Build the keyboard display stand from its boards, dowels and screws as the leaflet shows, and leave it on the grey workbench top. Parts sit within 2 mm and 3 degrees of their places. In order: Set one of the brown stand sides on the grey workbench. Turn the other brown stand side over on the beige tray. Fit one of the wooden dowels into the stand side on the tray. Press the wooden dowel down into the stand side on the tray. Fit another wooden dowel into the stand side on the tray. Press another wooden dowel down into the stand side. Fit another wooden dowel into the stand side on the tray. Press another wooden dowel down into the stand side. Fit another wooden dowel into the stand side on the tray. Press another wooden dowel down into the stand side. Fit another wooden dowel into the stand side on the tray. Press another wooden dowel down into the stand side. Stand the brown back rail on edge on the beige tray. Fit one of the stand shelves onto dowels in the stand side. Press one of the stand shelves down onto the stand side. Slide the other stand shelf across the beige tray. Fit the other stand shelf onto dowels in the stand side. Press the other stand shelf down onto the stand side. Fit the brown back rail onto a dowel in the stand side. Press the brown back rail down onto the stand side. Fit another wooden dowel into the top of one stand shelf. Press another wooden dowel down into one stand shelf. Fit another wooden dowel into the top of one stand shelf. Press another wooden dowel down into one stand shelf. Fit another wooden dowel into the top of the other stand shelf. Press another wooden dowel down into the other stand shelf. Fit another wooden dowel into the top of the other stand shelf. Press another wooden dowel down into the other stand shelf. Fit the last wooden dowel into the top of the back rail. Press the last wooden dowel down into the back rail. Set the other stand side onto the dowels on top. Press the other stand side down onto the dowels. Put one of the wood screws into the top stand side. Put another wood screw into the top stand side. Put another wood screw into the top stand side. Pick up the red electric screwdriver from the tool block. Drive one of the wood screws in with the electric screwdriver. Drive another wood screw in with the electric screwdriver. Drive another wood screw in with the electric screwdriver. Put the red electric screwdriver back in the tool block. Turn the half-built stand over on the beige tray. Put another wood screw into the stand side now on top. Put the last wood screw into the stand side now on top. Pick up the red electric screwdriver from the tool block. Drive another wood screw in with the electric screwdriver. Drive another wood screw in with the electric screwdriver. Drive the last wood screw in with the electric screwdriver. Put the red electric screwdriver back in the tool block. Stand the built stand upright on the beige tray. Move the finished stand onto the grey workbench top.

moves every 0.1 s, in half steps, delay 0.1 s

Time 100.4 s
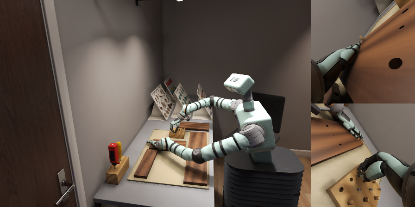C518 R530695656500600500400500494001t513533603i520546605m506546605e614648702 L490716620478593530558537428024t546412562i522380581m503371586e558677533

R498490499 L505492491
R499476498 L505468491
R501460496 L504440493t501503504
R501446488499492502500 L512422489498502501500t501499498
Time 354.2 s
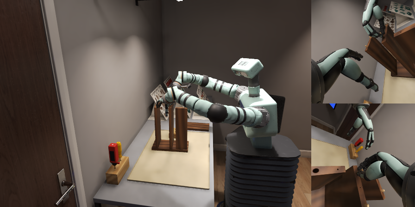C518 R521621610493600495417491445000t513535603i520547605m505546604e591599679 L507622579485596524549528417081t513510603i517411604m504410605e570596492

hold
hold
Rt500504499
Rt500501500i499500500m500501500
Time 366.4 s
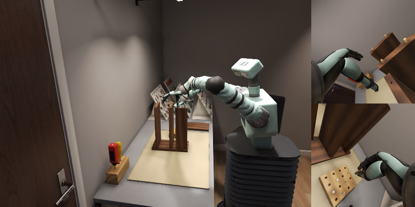C518 R537657662498600500402498481000t512535604i520548605m505545604e620611711 L521618596471595506593530479081t513510603i517411604m504410605e573572514

R509414432499490502500 L515502456499536498500
R510418430498490501500 L513502456499536498500
R508420428498488501500e468460472 L513504456501536498500e516528432
R508422428499488502500 L515504456501536498500e520524437
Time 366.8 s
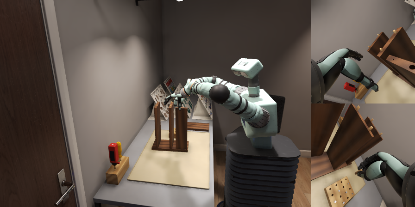C518 R538641649496600498404496473000t512535604i520548605m505545604e616606707 L524619589473596512585529457081t513510603i517411604m504410605e575577501

R512426424499490502500t501504498i500496499 L514502458501534498500
R512428422499488502500 L514502460499534498500
R511432420499486502500 L514504460499536498500
R510436415498486501500 L512504460501536498500
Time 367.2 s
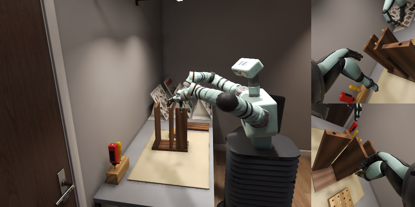C518 R541623630495600498407495464000t512535603i521548605m505545604e607594697 L527620578479596519568528433081t513510603i517411604m504410605e582584484

R511442412498486501500 L512504458501536498500
R512452410499484504500 L513502462501534498500
R514478408499480504500 L508498479501520498500
R514504417497478503500 L504498495
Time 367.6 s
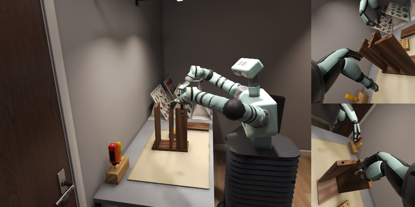C518 R542613612494600497411493454000t512535603i521548605m505545604e601589688 L529621571484596524551528419081t513510603i517411604m504410605e585588478

R508524452497484503500
R503530488
R503520503
hold
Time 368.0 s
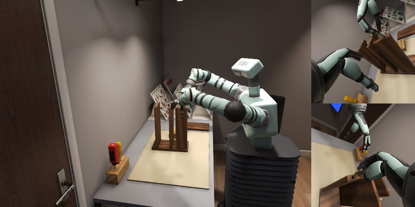C518 R543617600493600496417492445000t512535603i521548605m505545604e595591682 L529622570486596524549528417081t513510603i517411604m504410605e585589478

hold
hold
hold
hold
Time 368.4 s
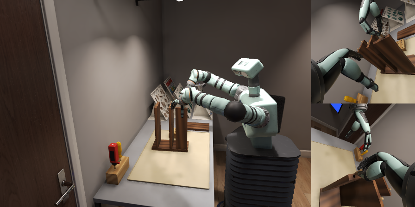C518 R544618601493600495417491445000t512535603i521548605m505545604e595592682 L529622570486596524549528417081t513510603i517411604m504410605e585589478

L503496505
R503496505 L504496507
hold
R503498503
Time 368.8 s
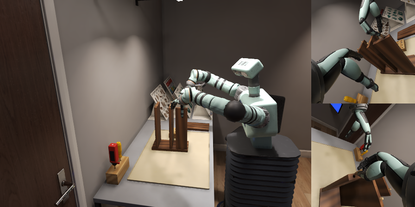C518 R543618601493600495417491445000t512535603i521548605m505545604e596592683 L529622570486596524549528417081t513510603i517411604m504410605e585589478

hold
hold
R505500504
R507504506
R505502506
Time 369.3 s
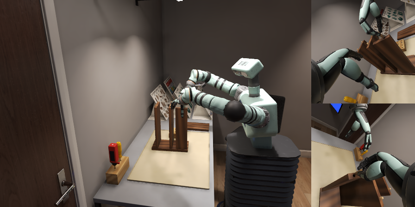C518 R544618601493600495417491445000t512535603i521548605m505545604e596592683 L529622570486596524549528417081t513510603i517411604m504410605e585589478

hold
hold
hold
R501500502
hold
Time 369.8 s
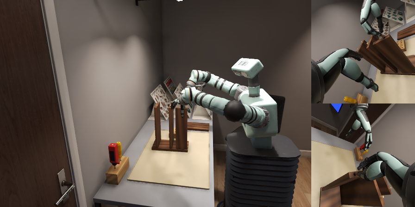C518 R544619602493600495417491445000t512535603i521548605m505545604e596592684 L529622570486596524549528417081t513510603i517411604m504410605e585589478

R504502501
R504506501
R504508501
R504510501
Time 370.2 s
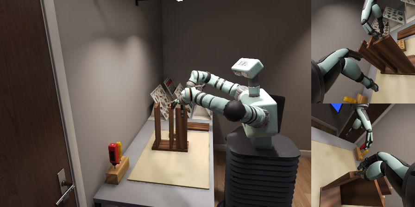C518 R544620602493600495417491445000t512535603i521548605m505545604e596593684 L529622570486596524549528417081t513510603i517411604m504410605e585589478

hold
hold
R500500500
hold
Rt501503500i499498500m500499500
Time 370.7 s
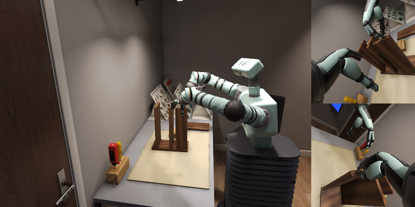C518 R544621602493600495417491445000t512535603i521547605m505544604e596594684 L530621570486596524549528417081t513510603i517411604m504410605e585589478

Rt501500500i499500500m500502500
Rt501494501i500504500m500507501
Rt501491501i500506500m500510501
Rt500491501i500506500m500509501
hold
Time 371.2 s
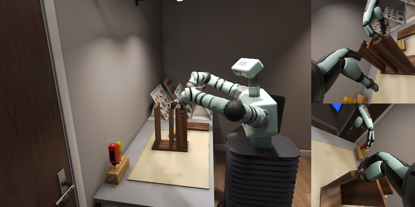C518 R544622602493600495417491445007t513530604i520550605m505549605e596594684 L529622570486596524549528417081t513510603i517411604m504410605e585589478

hold
Rt500499500
hold
hold
